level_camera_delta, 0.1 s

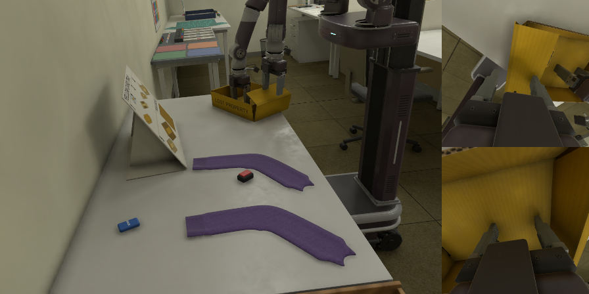R 47 541 1530, 0 100 0, -60 0 80, 79. L 172 441 1362, -6 99 8, -60 -10 79, 69. Base. Camera 556, -4 45 89, 100 8 0

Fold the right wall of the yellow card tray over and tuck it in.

R501513500500500500501 L494506508500500500501 B500500500
